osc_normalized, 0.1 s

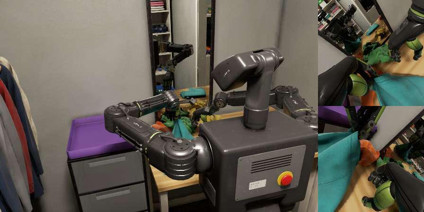R 611 -62 923, 7 6 -100, 81 57 9, 40, tips 15 19 125, 21 74 125, 4 74 125, -13 75 122, -28 77 109. L 595 71 996, 16 -6 -99, -93 33 -17, 0, tips 16 -50 120, 29 -54 125, 4 -56 125, -12 -51 122, -27 -53 109. Base. Camera -518 382 1580, 90 -18 -40, -22 -97 -6

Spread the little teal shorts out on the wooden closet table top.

[0.000, 0.000, 0.000, 0.000, 0.000, 0.000, 0.17, 0.000, 0.000, 0.000, 0.000, 0.000, 0.000, 0.000, 0.000, 0.000, 0.000, 0.000, 0.000, 0.000, 0.000, 0.000, -0.006, -0.002, 0.010, -0.002, -0.009, 0.002, 1.00, 0.000, 0.000, 0.000, 0.000, 0.000, 0.000, 0.000, 0.000, 0.000, 0.000, 0.000, 0.000, 0.000, 0.000, 0.000, 0.000, 0.000, 0.000]
